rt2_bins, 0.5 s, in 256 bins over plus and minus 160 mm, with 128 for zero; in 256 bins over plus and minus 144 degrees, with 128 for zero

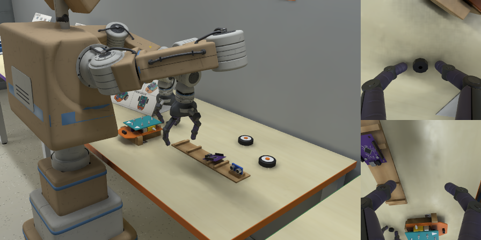R 298 -237 105, 2 14 -99, -98 17 0, 80, tips 0 -49 146, 0 48 147. L 484 77 16, 18 11 -98, -51 86 0, 45, tips 0 31 146, 0 -30 146. Base. Camera -373 -1062 613, 58 72 -38, 78 -63 1

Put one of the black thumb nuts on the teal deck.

0 128 128 128 128 128 128 93 128 128 128 128 128 128 125 127 148 128 128 128 212 128 119 128 128 136 128 128 128 128
